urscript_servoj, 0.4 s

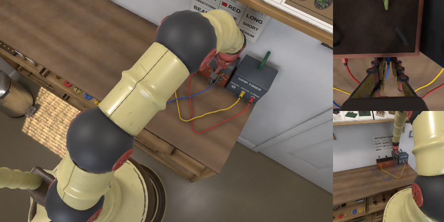R joints 10 37 29 75 0 39 -11, 679 -112 67, 1 0 -100, 2 -100 0, 12. Torso joints 330. Base. Camera 140 -157 986, 31 15 -94, 53 -85 4
servoj([0.1731, 0.6395, 0.5015, 1.3013, 0.0036, 0.6848, -0.1951])
rq_move(231)
set_torso([0.330])
set_base([0.000, 0.000, 0.0000])

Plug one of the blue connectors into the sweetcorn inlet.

servoj([0.1755, 0.6219, 0.5134, 1.3198, 0.0070, 0.6478, -0.1997])
rq_move(255)
set_base([0.000, 0.000, 0.0001])
